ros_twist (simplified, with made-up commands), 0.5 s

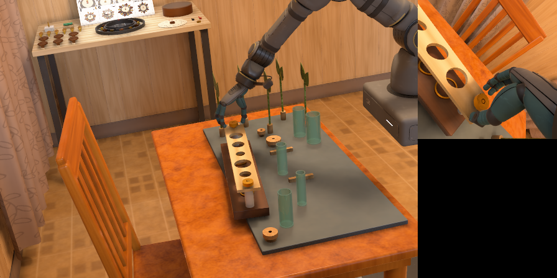R 563 -120 117, 0 -1 -100, 99 12 0, 46, tips 13 10 105, 18 69 106, 3 68 106. Base. Camera 752 1483 845, -6 -90 -43, -99 12 -11

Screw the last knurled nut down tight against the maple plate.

twist: {linear: {x: 0.001, y: 0.000, z: -0.004}, angular: {x: 0.00, y: 0.00, z: 0.92}}
gripper: {position: 0.037}
thumb: {thumb_x: 0.000, thumb_y: 0.005, thumb_z: -0.001}
index: {index_x: 0.000, index_y: -0.009, index_z: -0.001}
middle: {middle_x: 0.000, middle_y: -0.006, middle_z: -0.001}
cmd_vel: {linear: {x: 0.000, y: 0.000}, angular: {z: 0.000}}
